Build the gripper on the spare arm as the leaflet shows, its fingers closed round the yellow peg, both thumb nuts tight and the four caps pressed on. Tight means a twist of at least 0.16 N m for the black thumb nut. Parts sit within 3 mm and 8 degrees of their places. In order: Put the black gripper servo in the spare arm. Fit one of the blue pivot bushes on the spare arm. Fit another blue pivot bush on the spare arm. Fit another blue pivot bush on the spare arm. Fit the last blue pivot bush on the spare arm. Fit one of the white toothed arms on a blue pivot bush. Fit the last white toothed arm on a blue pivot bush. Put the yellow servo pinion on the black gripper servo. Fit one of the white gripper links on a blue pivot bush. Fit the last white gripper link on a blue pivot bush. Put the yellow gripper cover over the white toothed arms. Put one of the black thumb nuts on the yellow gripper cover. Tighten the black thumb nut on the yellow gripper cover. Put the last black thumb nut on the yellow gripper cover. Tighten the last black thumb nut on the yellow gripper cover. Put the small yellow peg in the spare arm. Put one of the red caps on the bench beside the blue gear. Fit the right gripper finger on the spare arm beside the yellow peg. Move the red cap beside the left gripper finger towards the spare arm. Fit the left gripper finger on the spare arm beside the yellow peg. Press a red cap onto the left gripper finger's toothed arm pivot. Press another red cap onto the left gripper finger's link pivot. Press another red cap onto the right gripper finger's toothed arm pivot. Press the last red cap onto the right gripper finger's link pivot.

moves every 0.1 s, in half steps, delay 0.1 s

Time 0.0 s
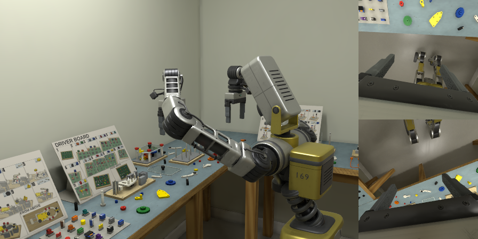C511 R564581624500600500435500424110e616560662 L493581571500600500565500576110e499559507

hold
R500496500 L500496500
R500484500e500484500 L500484500e500484500
R500470500e500468500 L500470500e500468500
R500458500e500460500 L500458500e500460500
R500450500e499456498 L500450500e501456502
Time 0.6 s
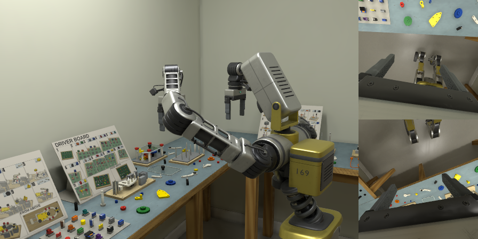C511 R564575624500600500435500424110e616554661 L493575571500600500565500576110e499553508

R500450500e499454498 L500450500e501456502
R500458500e500458500 L500458500e500458500
R500460500e500460500 L500460500e500458500
R500462500e500460500 L500460500e500460500
R500460500e500460500 L500460500e500460500
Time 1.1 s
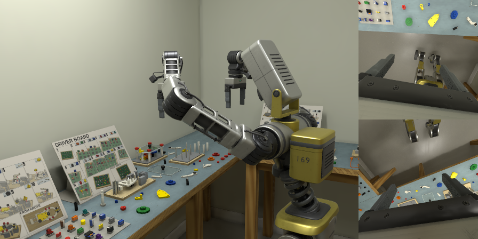C511 R564561624500600500435500424110e615542661 L493561571500600500565500576110e500541508

R500460500e500460500 L500460500e500460500
R500460500e500460500 L500460500e500460500
R500464500e500462500 L500464500e499462498
R500474500e501466504 L500474500e497466495
Re501482504
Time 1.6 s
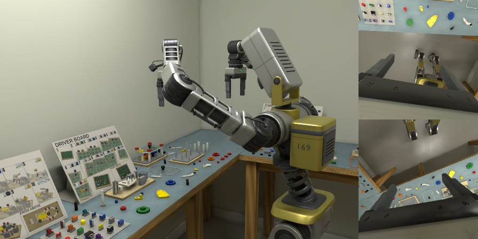C511 R564552624500600500435500424110e616531662 L493552571500600500565500576110e499530507

R500498500
hold
hold
hold
R489514501500510500460e503496497
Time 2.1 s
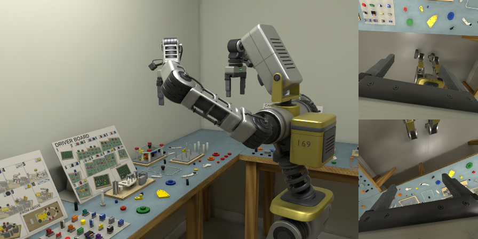C511 R564552624500600500435500424110e616531662 L493552571500600500565500576110e499530507

R476532506500524500460e501498498
R464550511500544500460
R456564515500558500461
R456570515500566500500
R457568513500570500500
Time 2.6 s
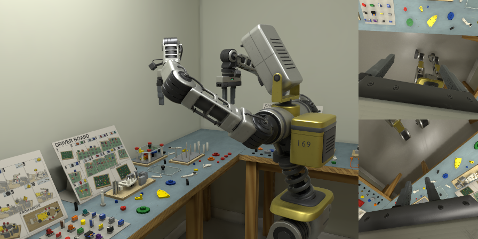C511 R554567627501600500409501460032e613533662 L493552571500600500565500576110e499530507

R459564511499570502500e484508500
R460560510501570502500e484506498
R462556508502570501500e480506497
R464552509500570500500e480508497
R466550511499570502500e481508495
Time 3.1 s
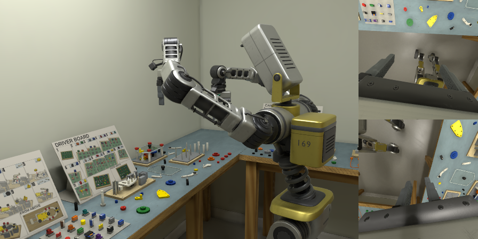C511 R543583630501600500403501526032e607535662 L493552571500600500565500576110e499530507

R464550511499570502500e479508494
R464550511500570500500
R464550511500570500500
R464548511499570502500
R466546509501570502500
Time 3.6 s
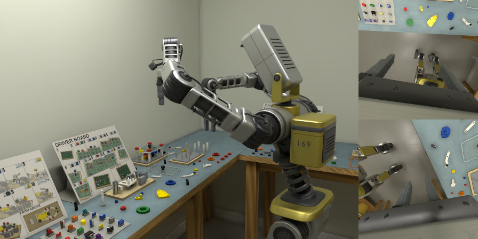C511 R532599633500600500447500585032e600539660 L493552571500600500565500576110e499530507

R469550508502570501500
R468554510500570500500
R466554509500570500500e469514485
R462552508500570500500e466514482
R460552510499570502500
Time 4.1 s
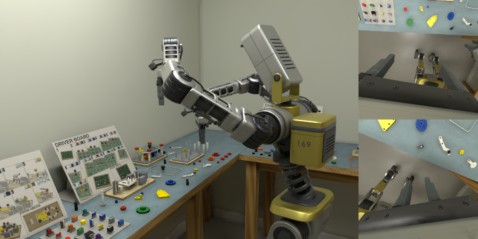C511 R524612635501600500505500600032e591543656 L493552571500600500565500576110e499530507

R461554514501570502500
R462556516502570501500
R461556512500570500500
R464558511500570500500
R470562510500570500500
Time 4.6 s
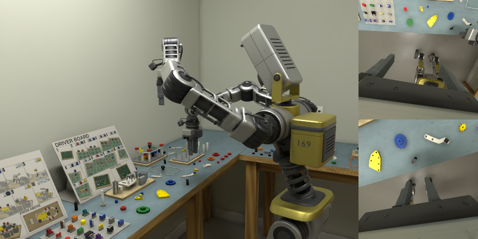C511 R512630639501600500572500570032e581553650 L493552571500600500565500576110e499530507

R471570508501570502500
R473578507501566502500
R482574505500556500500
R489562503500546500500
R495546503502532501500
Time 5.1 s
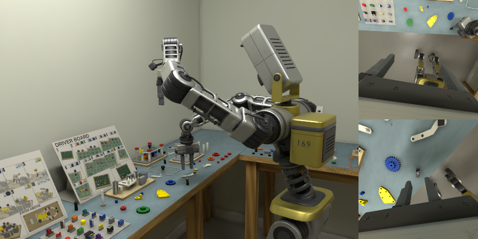C511 R507647640500600500597500525032e574566645 L493552571500600500565500576110e499530507

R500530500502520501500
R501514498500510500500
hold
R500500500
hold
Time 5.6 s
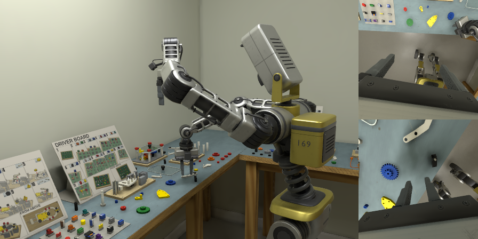C511 R507652640501600500599500516032e573568644 L493552571500600500565500576110e499530507

hold
hold
R513500512
R530502525499502502500
R541500539499506502500
